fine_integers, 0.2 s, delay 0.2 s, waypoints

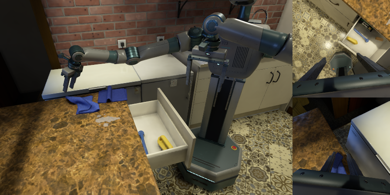R 637 -863 307, 13 -43 -89, -99 -14 -8, 46. L 516 -80 469, 0 0 -100, 0 -100 0, 128. Camera 1246 28 859, -73 -40 -55, -47 88 -1
63704,-86311,30740,21221,-18852,5777,4633,51632,-8015,46883,-31398,-21,32,12800

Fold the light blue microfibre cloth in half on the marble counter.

63809,-86722,25004,21341,-18534,5653,3802,51648,-8022,46887,-31410,-18,12,12800
